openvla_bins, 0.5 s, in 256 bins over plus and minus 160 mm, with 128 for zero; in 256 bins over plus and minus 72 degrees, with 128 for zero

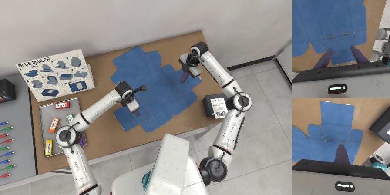R 204 -94 1198, -16 50 85, 54 77 -35, 0. L -68 58 1160, 12 36 93, 52 78 -36, 80. Base. Camera 1181, 1 -37 -93

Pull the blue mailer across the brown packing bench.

125 112 147 141 139 120 0 126 128 126 127 116 126 160 128 128 128
